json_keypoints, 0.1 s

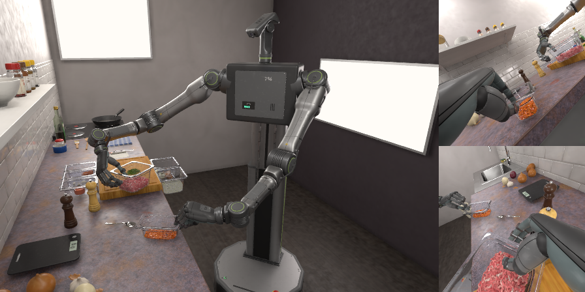R 560 -550 121, -30 65 -70, 95 16 -26, 38, tips 18 28 148, 25 84 149, 5 84 149, -15 84 145, -33 88 130. L 717 -144 63, 17 -69 -71, -24 67 -71, 0, tips 19 -45 148, 20 -65 149, 7 -53 74, -12 -51 67, -26 -50 60. Camera 1582 399 722, -87 -37 -32, -39 92 0
{"right": {"points": [596.6, -628.3, 204.5, 532.7, -554.5, 128.8, 588.2, -545.3, 113.4], "thumb": [17.8, 27.5, 148.1], "index": [24.9, 83.6, 149.2], "middle": [5.1, 83.5, 148.9], "ring": [-15.1, 84.2, 144.7], "little": [-32.8, 87.8, 130.1]}, "left": {"points": [697.0, -61.2, 148.1, 715.0, -136.9, 56.3, 719.8, -150.2, 70.4], "thumb": [18.9, -44.8, 147.5], "index": [19.9, -65.0, 149.1], "middle": [7.4, -53.4, 74.5], "ring": [-11.8, -51.1, 66.6], "little": [-26.0, -49.5, 60.5]}}

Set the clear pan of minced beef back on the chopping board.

{"right": {"points": [596.6, -628.3, 204.6, 536.5, -554.0, 127.8, 584.3, -546.0, 114.6], "thumb": [17.8, 31.5, 148.1], "index": [24.9, 78.5, 149.3], "middle": [5.1, 78.5, 148.9], "ring": [-15.1, 79.2, 144.7], "little": [-32.8, 82.7, 130.1]}, "left": {"points": [696.8, -61.0, 148.3, 714.8, -137.0, 56.6, 719.6, -150.3, 70.7], "thumb": [20.6, -53.8, 144.7], "index": [21.5, -54.1, 145.1], "middle": [7.3, -52.9, 75.1], "ring": [-12.1, -50.6, 66.8], "little": [-25.2, -48.7, 60.9]}}
